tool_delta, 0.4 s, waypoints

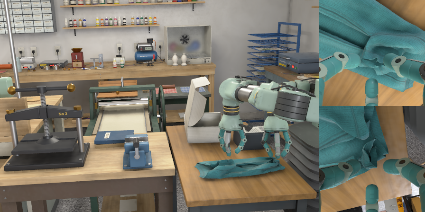R 442 559 1253, 2 97 -26, 71 -20 -67, 34, tips 0 -25 147, 22 13 147, -21 13 147. L 261 541 1259, 0 100 -3, -41 -3 -91, 34, tips 0 25 146, 22 -13 147, -22 -13 146. Base. Camera 622, -1 27 96, 100 3 0

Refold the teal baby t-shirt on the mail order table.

R507492468505504511501t500500500i500500500m499500500 L511509472503498496499t500500500i500500499m500500500 B500500500
